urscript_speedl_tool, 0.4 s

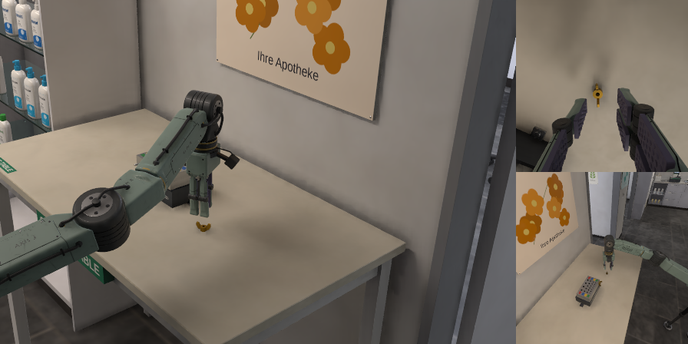R -102 761 1376, 0 100 0, -33 0 -94, 36. Base. Camera 837, 2 44 90, 100 -4 0

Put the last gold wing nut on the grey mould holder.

speedl(in_tool([-0.007, -0.021, 0.104, 0.00, -0.01, -0.14]), a=5)
rq_move(191)
set_base([0.000, 0.000, 0.000])
